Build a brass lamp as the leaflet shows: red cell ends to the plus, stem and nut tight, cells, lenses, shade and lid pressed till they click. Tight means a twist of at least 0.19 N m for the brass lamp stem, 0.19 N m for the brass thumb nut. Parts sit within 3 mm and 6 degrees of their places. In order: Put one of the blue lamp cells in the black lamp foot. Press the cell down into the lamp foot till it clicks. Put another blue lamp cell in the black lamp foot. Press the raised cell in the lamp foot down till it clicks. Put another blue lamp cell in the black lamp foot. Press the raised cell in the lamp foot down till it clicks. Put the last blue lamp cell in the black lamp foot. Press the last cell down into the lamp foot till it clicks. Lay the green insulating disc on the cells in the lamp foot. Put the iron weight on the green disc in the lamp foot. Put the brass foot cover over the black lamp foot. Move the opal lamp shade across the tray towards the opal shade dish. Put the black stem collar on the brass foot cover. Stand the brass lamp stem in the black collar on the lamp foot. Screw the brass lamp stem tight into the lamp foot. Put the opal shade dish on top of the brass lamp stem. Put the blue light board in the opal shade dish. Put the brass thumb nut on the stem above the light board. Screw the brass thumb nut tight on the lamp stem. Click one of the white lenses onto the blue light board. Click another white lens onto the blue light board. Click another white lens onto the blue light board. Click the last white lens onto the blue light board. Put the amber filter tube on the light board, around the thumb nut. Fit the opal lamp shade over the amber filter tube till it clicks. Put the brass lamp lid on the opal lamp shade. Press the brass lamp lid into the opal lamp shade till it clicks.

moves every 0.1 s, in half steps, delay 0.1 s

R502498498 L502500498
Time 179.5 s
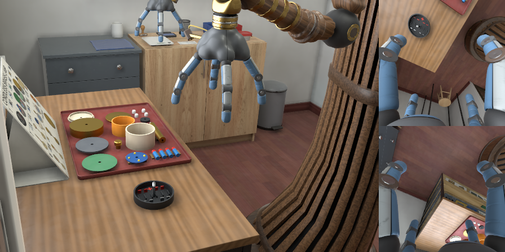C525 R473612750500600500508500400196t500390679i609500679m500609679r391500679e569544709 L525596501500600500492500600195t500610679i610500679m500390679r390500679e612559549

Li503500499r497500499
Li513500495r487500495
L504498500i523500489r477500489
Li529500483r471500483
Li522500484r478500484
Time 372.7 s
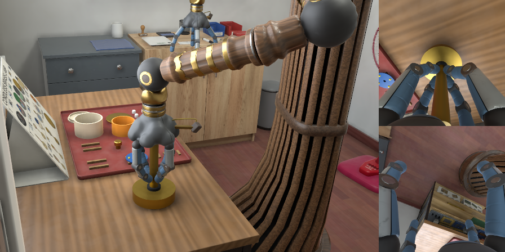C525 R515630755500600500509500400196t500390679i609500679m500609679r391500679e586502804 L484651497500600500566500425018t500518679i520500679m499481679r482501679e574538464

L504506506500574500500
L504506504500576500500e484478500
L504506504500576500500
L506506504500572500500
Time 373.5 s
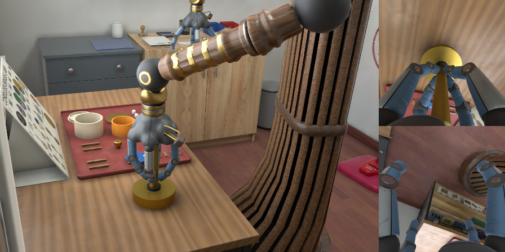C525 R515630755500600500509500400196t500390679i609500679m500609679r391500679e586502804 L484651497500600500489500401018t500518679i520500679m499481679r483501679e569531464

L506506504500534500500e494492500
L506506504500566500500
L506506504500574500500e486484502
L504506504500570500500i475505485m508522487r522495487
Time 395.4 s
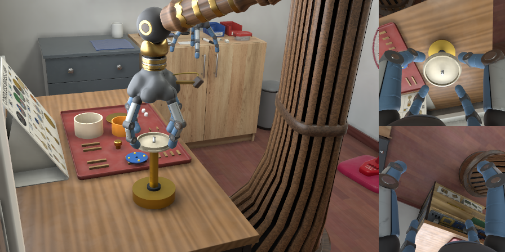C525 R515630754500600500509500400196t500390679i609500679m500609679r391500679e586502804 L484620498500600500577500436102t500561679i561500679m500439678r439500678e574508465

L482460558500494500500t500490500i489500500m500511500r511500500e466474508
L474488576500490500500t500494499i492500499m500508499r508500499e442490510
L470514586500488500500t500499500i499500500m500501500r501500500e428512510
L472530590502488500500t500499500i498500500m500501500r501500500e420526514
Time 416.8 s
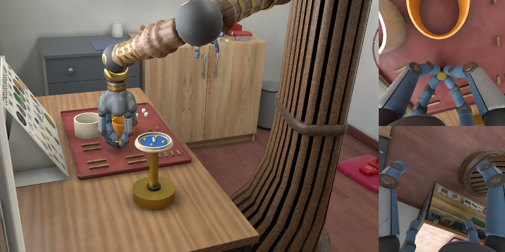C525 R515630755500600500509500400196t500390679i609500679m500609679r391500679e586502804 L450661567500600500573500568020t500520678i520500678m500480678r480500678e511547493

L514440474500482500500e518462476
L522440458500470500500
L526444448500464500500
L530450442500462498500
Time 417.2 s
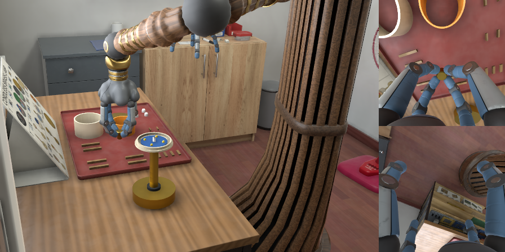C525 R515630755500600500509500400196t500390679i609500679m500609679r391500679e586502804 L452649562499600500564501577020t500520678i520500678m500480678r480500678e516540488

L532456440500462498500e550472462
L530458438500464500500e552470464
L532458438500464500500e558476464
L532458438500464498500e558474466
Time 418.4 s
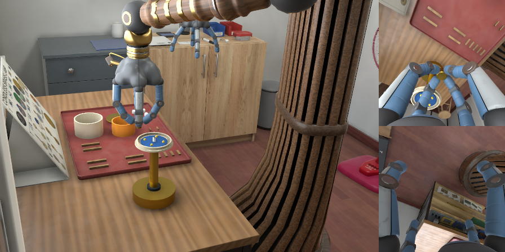C525 R515630755500600500509500400196t500390679i609500679m500609679r391500679e586502804 L473621522499600500483500599020t500520678i520500678m500480678r480500678e557521467

L530458436500464500500
L534464438500462498500
L534466436500462498500e554474496
L532476438500466500500
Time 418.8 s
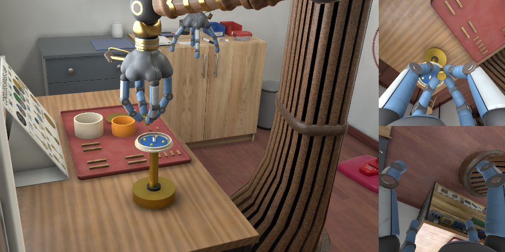C525 R515630755500600500509500400196t500390679i609500679m500609679r391500679e586502805 L479612508500600500456500590020t500520678i520500678m500480678r480500678e571516464

L522500454500478500500
L514522476
L506522490
L502506498498500500500
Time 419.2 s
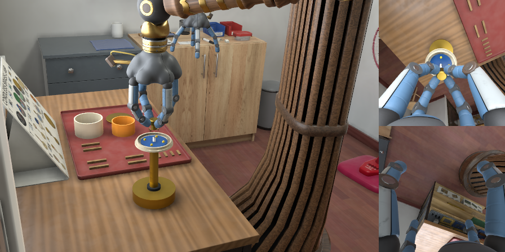C525 R515630755500600500509500400196t500390679i609500679m500609679r391500679e586502804 L484611498500600501441499581020t500520678i520500678m500480678r480500678e580515464

hold
hold
L504498500
hold
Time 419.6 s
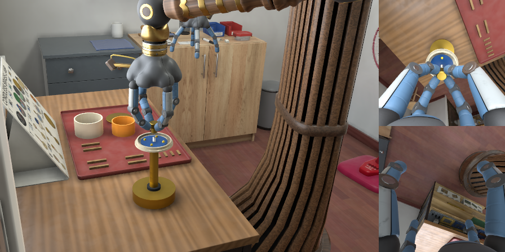C525 R515630755500600500509500400196t500390679i609500679m500609679r391500679e586502804 L484612498500600500441500581020t500520678i520500678m500480678r480500678e580516464

L502502500
L502506502
L502508504
L502508504
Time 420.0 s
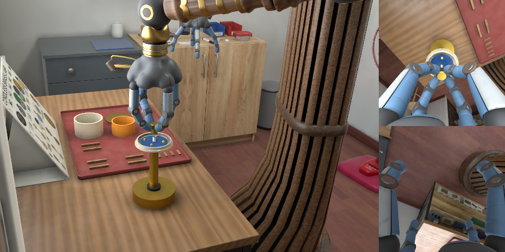C525 R515630755500600500509500400196t500390679i609500679m500609679r391500679e586502804 L485613497500600500441500581020t500520678i520500678m500480678r480500678e580516464

L502508502
L504506500
L504506500
L502508500
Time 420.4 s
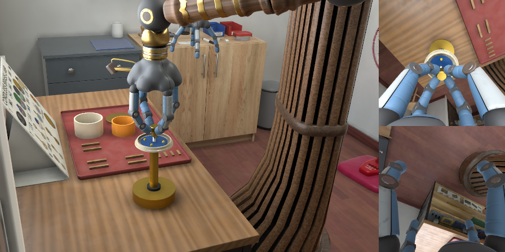C525 R515630755500600500509500400196t500390679i609500679m500609679r391500679e586502804 L485615498500600500441500581020t500520678i520500678m500480678r480500678e580517463

L502508500
L502508500
L502498500
hold
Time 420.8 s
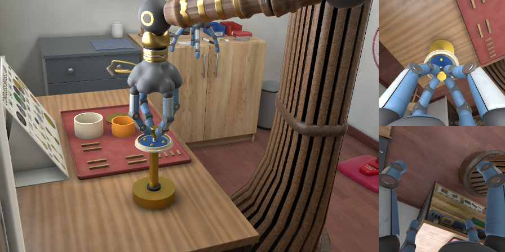C525 R515630755500600500509500400196t500390679i609500679m500609679r391500679e585502804 L485616498500600500441500581020t500519677i519500678m500480678r480500678e579518463

hold
Lt500492496i487501493m501512494r512500494
hold
hold
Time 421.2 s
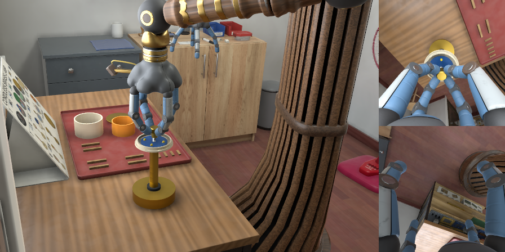C525 R515630755500600500509500400196t500390679i609500679m500609679r391500679e585502804 L485616498500600500441500581020t500519678i520500678m500480678r480500678e580518463

L502494500
L502490500
L502488500
L502486500
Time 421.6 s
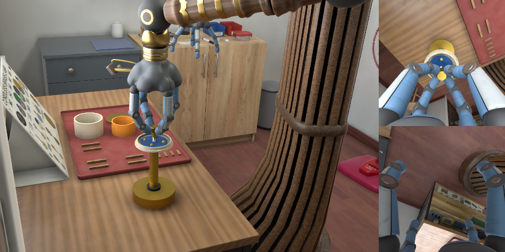C525 R515630755500600500509500400196t500390679i609500679m500609679r391500679e586502804 L485615498500600500441500581020t500520678i520500678m500480678r480501678e580518463

L502486500
L502488502
hold
hold
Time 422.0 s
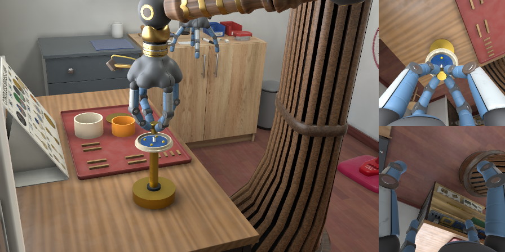C525 R515630755500600500509500400196t500390679i609500679m500609679r391500679e586502804 L485613498500600500441500581020t500520678i520500678m500480678r480501678e580517463

hold
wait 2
L502502500
L500508500
L500510500
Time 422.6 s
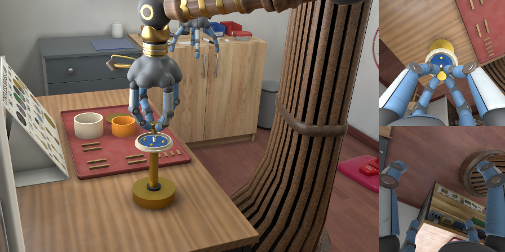C525 R515630755500600500509500400196t500390679i609500679m500609679r391500679e586502804 L485613498500600500441500581020t500520678i520500678m500480678r480501678e580517463

L502508500
L502506500
L502506500
L502506500
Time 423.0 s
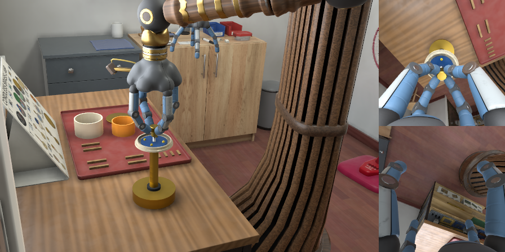C525 R515630755500600500509500400196t500390679i609500679m500609679r391500679e586502804 L484615498500600500441500581020t500520678i520500678m500480678r480501678e580518463

L502508500
L502508500
L502508500
L502504500
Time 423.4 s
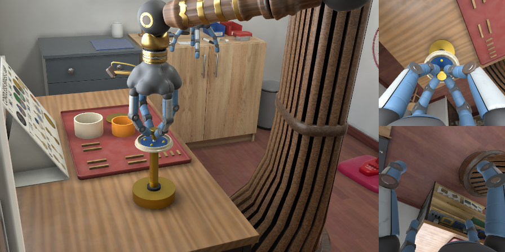C525 R515630755500600500509500400196t500390679i609500679m500609679r391500679e586502804 L484617498500600500441500581020t500520678i520500678m500480678r480501678e579520463

hold
hold
hold
L502500502500506500500
L502500502500540500500e496492500
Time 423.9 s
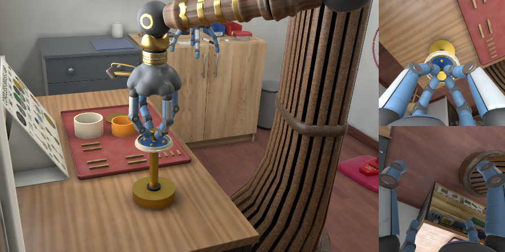C525 R515630755500600500509500400196t500390679i609500679m500609679r391500679e586502804 L484618498500600500441500581020t500519678i520500678m500480678r480500678e579520463

L502500502500576500500
L502502502500590500500e492494502
L502500502500592500500
L504500502500592500500e498496500
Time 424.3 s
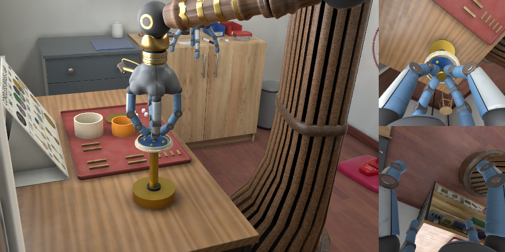C525 R515630755500600500509500400196t500390679i609500679m500609679r391500679e585502804 L484618498500600500493500600020t500519677i520500678m500480678r480500678e579518463

L504502502500592500500
L502502502500592500500e496494500
L504500502500592500500
L504502502500592500500e494494502
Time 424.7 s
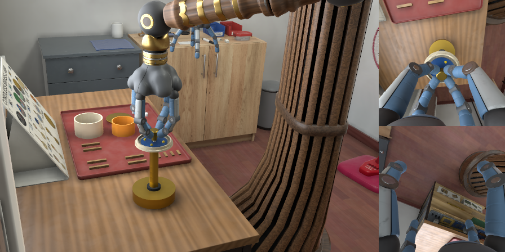C525 R515630755500600500509500400196t500390679i609500679m500609679r391500679e585502805 L485618498500600500560500580020t500519677i520500678m500480678r480501678e579517463

L504502502500592500500
L504500502500594498500i487502494m503512494r512499494
L502502502500594498500e492498500
L502502500500592500500
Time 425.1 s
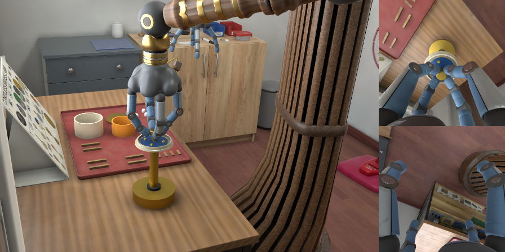C525 R515630755500600500509500400196t500390679i609500679m500609679r391500679e586502804 L485618498500600500598500520020t500519677i519500678m500480678r480500678e579516464

L504502500500592500500e498496500
L504502502500592500500
L504502502500592500500e492494502
L504502500500592500500
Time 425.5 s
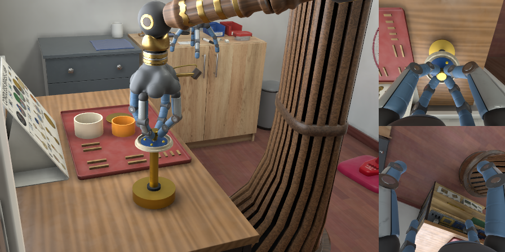C525 R515630755500600500509500400196t500390679i609500679m500609679r391500679e586502804 L485618498500600500587500451020t500519677i519500678m500480678r480500678e578516464

L502502500500592500500
L502502500500592500500e496498500
L504502502498592500500
L502502502498592500500e496494500
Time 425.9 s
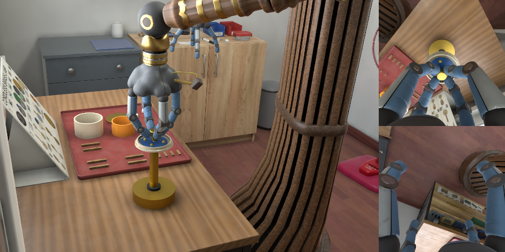C525 R515630755500600500509500400196t500390679i609500679m500609679r391500679e586502804 L485618497500600500534500406020t500519678i519500678m500480678r480500678e578515464

L502502500500592500500
L502502500500592500500e498500500
L502502500500592500500
L502502500500592500500e492496502
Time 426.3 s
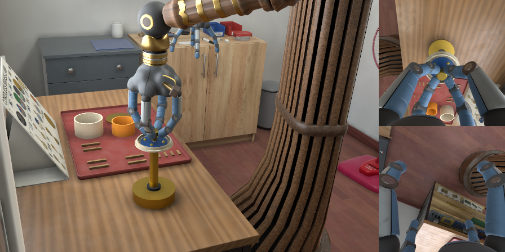C525 R515630755500600500509500400196t500390679i609500679m500609679r391500679e585502804 L485618497500600500464500407020t500519678i520501678m500480678r480500678e578514464

L502502500500592500500
L502502502500592500500
L502502502500592500500e496498500
L502502500500592500500t500491495i487501492m501512494
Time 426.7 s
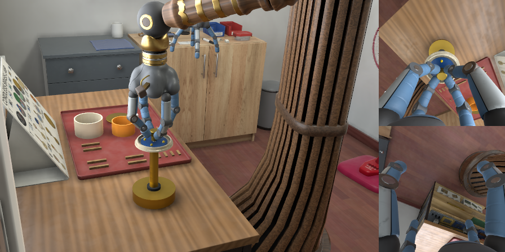C525 R515630755500600500509500400196t500390679i609500679m500609679r391500679e586502804 L484618498500600500412500453020t500519678i520501678m501480678r480500678e577514464

L502502500500592500500e498498500
L502500502500590500500
L502500502500560500500
L502500500500524502500
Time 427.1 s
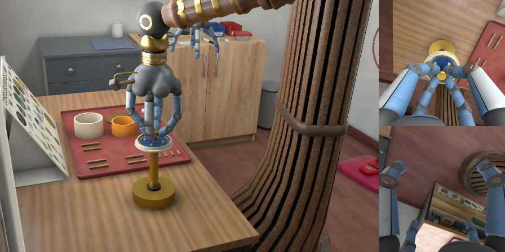C525 R515630755500600500509500400196t500390679i609500679m500609679r391500679e586502804 L484618498500600500402500518020t500519677i520501678m501480678r480500678e577513464

hold
hold
L502500500500498500500t500493496i488500494m500510495r510500495
Lt500497499i495500498m500504498r504500498
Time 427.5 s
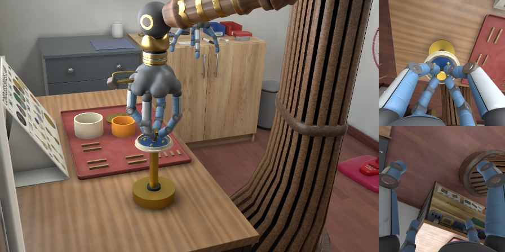C525 R515630755500600500509500400196t500390679i609500679m500609679r391500679e586502804 L484618498500600500403500523020t500519677i520501678m501480678r480500678e577513464

Lt500501500i501500500m500499500r499500500
Lt500501500m500499500r499500500
Lt500502500i502500500m500499500r498500500
Lt500502500i502500500m500498500r498500500
Lt500505500i504500500m500495500r495500500
Lt500506500i506500500m500493500r493500500
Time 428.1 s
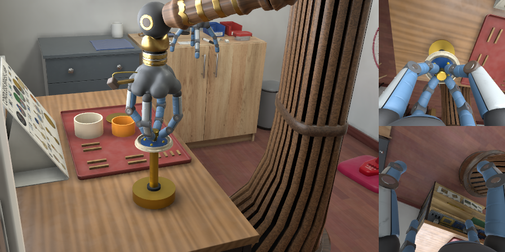C525 R515630755500600500509500400196t500390679i609500679m500609679r391500679e586502804 L484618498500600500403500523026t500522678i523501678m501477678r478500678e577513464

Lt500506501
Li504500501m499497501
Lr498500501
L502496500
L502496500500498500500
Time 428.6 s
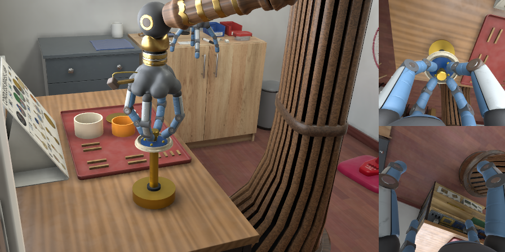C525 R515630755500600500509500400196t500390679i609500679m500609679r391500679e586502804 L484618498500600500403500523039t500529679i529501679m500471679r471500678e577513464

L502498500500468500500e492494502
L502498500500428500500
L502498500500410500500e498502500
L502500500500406500500
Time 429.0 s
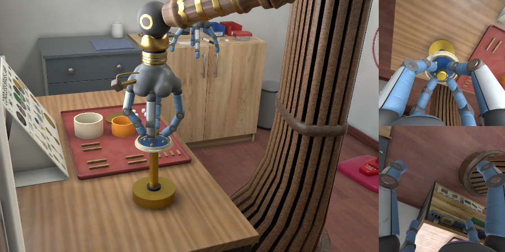C525 R515630755500600500509500400196t500390679i609500679m500609679r391500679e586502804 L484618498500600500400500496039t500529679i529501679m500471679r470500679e577512464

L502498500500406500500e496504500
L502498500500406500500e496498500
L502498500500408500500
L502500500500408500500e498500500
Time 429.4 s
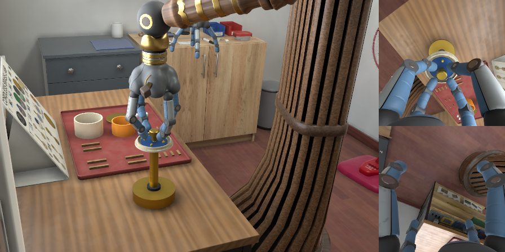C525 R515630755500600500509500400196t500390679i609500679m500609679r391500679e586502804 L484618497500600500428500430039t500529679i529501679m500471679r470500679e577513464

L504500500500406500500
L502498502500406500500
L502498500500406500500e498500500
L502498500500408500500
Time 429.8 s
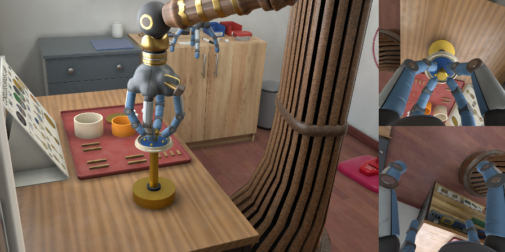C525 R515630755500600500509500400196t500390679i609500679m500609679r391500679e586502804 L484618497500600500492500400039t500529679i529501679m500471679r470500679e577514464

L502498502500408500500
L502500502500406500500e502504498
L504500500500406500500
L502498500500408500500e498502500
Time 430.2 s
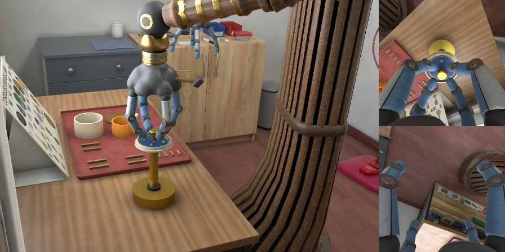C525 R515630755500600500509500400196t500390679i609500679m500609679r391500679e586502804 L485618498500600500560500420039t500529679i529501679m500471679r470500679e578514464

L502500500500408500500
L502500502500406500500e502502498
L502498502500406502500
L502498500500406502500e500502500
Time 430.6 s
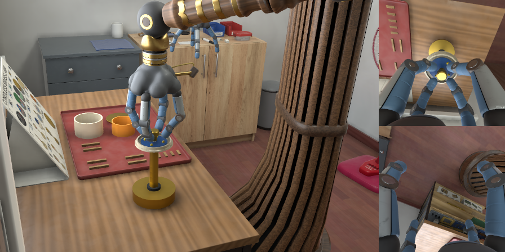C525 R515630755500600500509500400196t500390679i609500679m500609679r391500679e586502804 L485618498500600500598500480039t500529679i529501679m500471679r470500679e578515464

L502500500500406500500
L502498500500408500500e498504500
L502498500500408500500
L502498500500406500500e498500500
